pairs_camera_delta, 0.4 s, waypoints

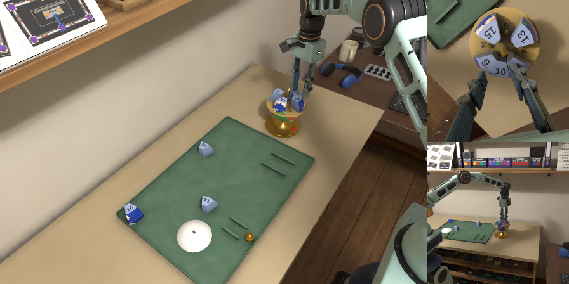R 302 -186 1032, 5 74 67, -52 -56 65, 44. Base. Camera 791, -3 -70 -72

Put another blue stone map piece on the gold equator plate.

position x=-7 y=-18 z=-22 | base forward=+0 left=+0 turn_left=+0.0
